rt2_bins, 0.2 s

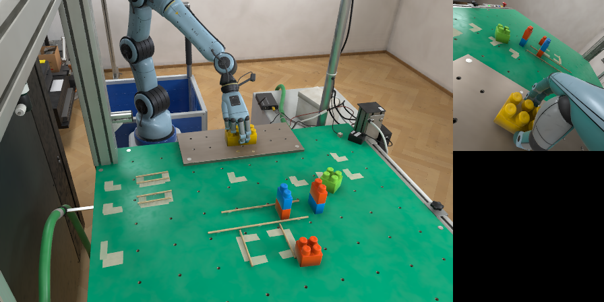R 672 302 44, 0 9 -100, 100 0 0, 50, tips 18 17 148, 28 85 149, 8 84 149, -12 51 67, -26 50 60. Camera 1792 -42 815, -78 20 -59, 23 97 3

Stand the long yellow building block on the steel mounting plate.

0 128 128 130 128 128 128 164 127 108 132 129 137 130 129 138 131 128 128 128 128 128 128
